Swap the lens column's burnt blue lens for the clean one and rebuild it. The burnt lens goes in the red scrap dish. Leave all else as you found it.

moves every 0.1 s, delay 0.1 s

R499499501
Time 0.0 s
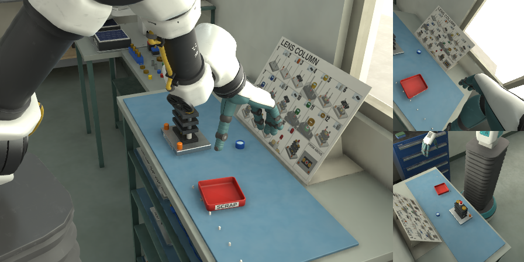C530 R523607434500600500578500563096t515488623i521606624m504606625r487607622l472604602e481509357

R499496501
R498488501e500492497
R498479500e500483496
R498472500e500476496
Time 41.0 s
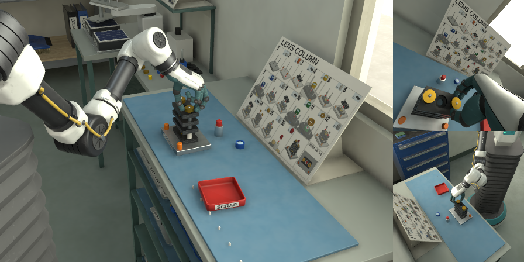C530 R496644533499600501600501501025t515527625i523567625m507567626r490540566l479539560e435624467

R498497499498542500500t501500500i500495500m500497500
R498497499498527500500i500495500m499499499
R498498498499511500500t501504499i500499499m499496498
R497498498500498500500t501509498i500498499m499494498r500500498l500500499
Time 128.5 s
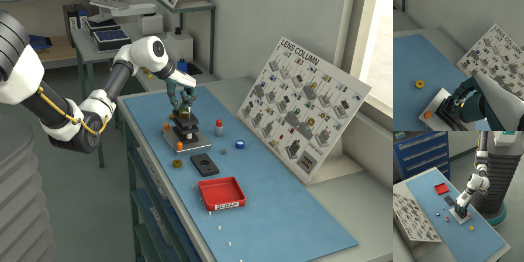C530 R489650548500600500586500551008t515535625i524558626m506558626r490540566l479539559e432625467

Rl501500497
R499497499i499493498m500495498r500500497l501501497
R499496499r500500497l501500498
R499493499l500500498
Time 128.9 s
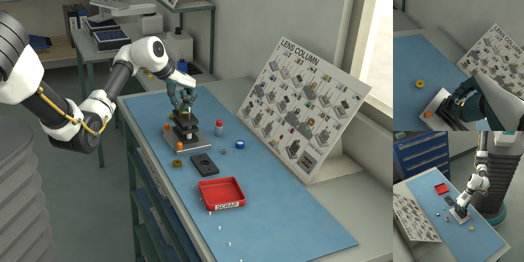C530 R489651548500600500586500551005t515537624i524557626m506558625r490540563l479539556e432625467

R499488500r500500497l500500498
R499481500
R498472500r500501497l500501498
R498471499
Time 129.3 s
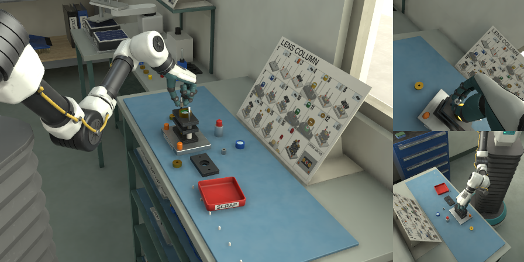C530 R489646548500600500586500551005t515537624i525557626m506558625r490540559l479540553e432624468

R499476499
R499485499r500501498l500501499
hold
hold
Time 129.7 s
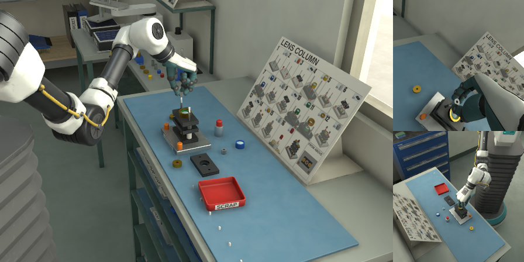C530 R489638548500600500586500551005t515537624i525557626m506558625r490541557l478541552e433622471

Rr500502499l500501499
hold
R498497500
R496496501500497500500
R493495504500494500500
R486498510500489500500
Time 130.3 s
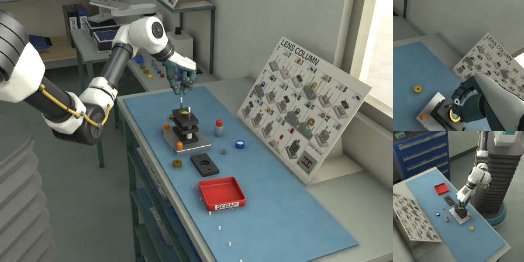C530 R488637548500600500584500554005t515537624i525557626m506558625r490543556l478542551e433622471

R478502515500484500500
R474509518500481500500
R474514518500481500500
R476519517500481500500
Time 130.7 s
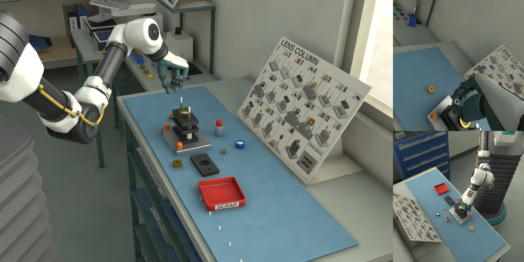C530 R480640555500600500571500570005t515537624i525557626m506558625r490543556l478542551e430622472

R479522515501481500500
R481526512501481500500
R484528509501481500500
R488530507500481500500i498493497
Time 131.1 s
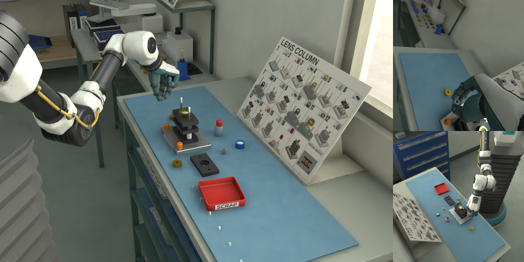C530 R473650561500600500550500586005t515537624i525557626m506558625r490543556l478542551e427623471

R491531506500481500500
R493533504501481500500
R495532502501482500500
R498527500501486500500
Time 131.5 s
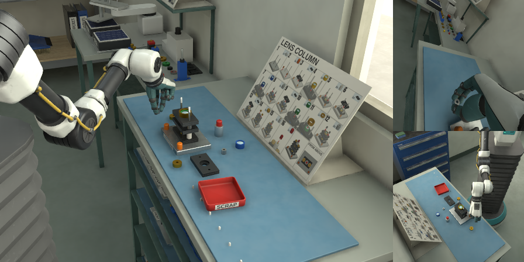C530 R469663563500600500526500597005t515537624i524556625m506558625r490543556l478542551e428624469

R499521500500491500500
R498515499
R498509499t501508497i498495498m500497498
Rt500503499i499498499m500499499
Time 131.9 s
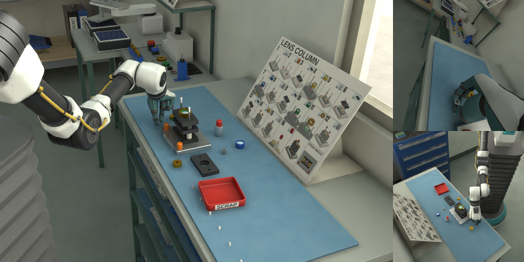C530 R469672563500600500515500599005t515537624i524556625m506558625r490543556l478542551e431624469

Rt500499500i500501500m500501500
R499498500t500497500i501503500m500503500
Rt500495500i500505500m500505500
Rt500492500i500509500m500509501r500498504l500498503
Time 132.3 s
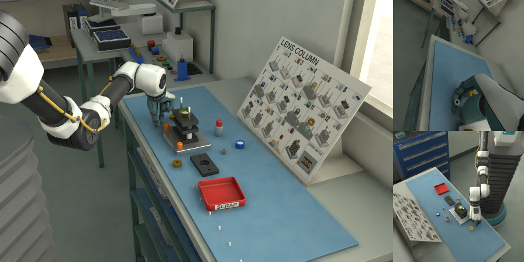C530 R469673563500600500515500599010t515534624i524559625m506560625r490543556l478542551e431624469

R499498499t500494500i500507500m500506501l501497505
Ri500503500m500503500r500498507l501498506
Rr500500504
Rm500499500r500500502l500500504
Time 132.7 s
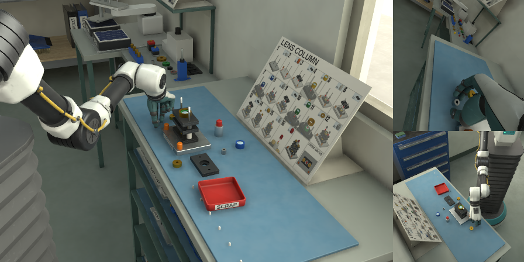C530 R469673563500600500515500599023t515528624i524566625m506566625r490541561l479539556e431624469

Rr500500502l500500502
Rl500500502
Rr500500502
Rr500500502
R499494500
R499488499r500499501
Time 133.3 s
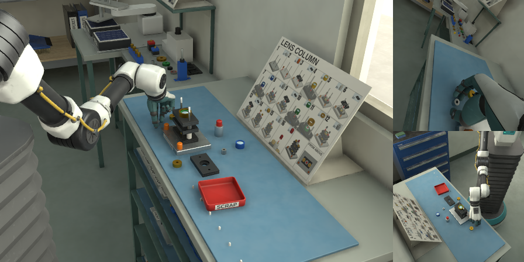C530 R469673563500600500515500599023t515528624i524565625m506566625r490541565l478539559e431624469

R500475499t500488500i500513500m500513500
R501462497t500482500i500519500m500519500
R504451495
R507448491t500491500
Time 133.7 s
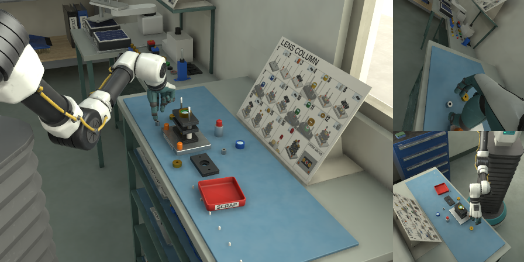C530 R470662563500600500515500599050t515515624i524580626m506580625r490540566l478539559e431624469

R510453488
R512461487
R512472488500505500500
R510479489500512500500
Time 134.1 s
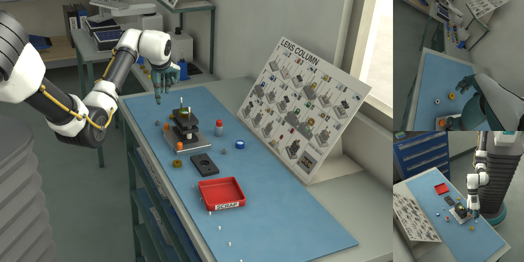C530 R474645558500600500516500599060t515509624i524584625m506584625r490540566l478539559e435623469

R509485490500518500500
R508487490500520500500
R508488490500520500500
R509489490500519500500
